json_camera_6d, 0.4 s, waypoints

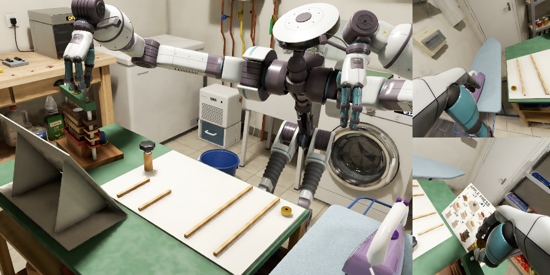R -393 -166 1177, -2 90 44, -25 42 -87, 21, tips 20 37 152, 34 78 154, 9 79 153. L 402 -72 1074, -3 90 44, 18 -43 88, 119, tips 21 14 152, 30 -130 154, 6 -130 154. Camera 684, 3 -90 -44
{"right": {"position": [-0.393, -0.166, 1.177], "rotation": [0.967, 0.132, -0.216, -0.252, 0.419, -0.872], "gripper": 0.021, "thumb": [0.020, 0.037, 0.152], "index": [0.034, 0.078, 0.154], "middle": [0.009, 0.079, 0.153]}, "left": {"position": [0.402, -0.072, 1.074], "rotation": [-0.984, -0.102, 0.146, 0.176, -0.432, 0.884], "gripper": 0.119, "thumb": [0.021, 0.014, 0.152], "index": [0.030, -0.130, 0.154], "middle": [0.006, -0.130, 0.154]}}

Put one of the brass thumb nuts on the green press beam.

{"right": {"position": [-0.454, -0.211, 1.249], "rotation": [0.999, 0.000, 0.051, 0.046, 0.443, -0.895], "gripper": 0.006, "thumb": [0.024, 0.052, 0.148], "index": [0.032, 0.069, 0.151], "middle": [0.008, 0.074, 0.152]}, "left": {"position": [0.401, -0.072, 1.074], "rotation": [-0.984, -0.101, 0.146, 0.176, -0.432, 0.885], "gripper": 0.119, "thumb": [0.021, 0.014, 0.152], "index": [0.030, -0.130, 0.154], "middle": [0.006, -0.130, 0.154]}}
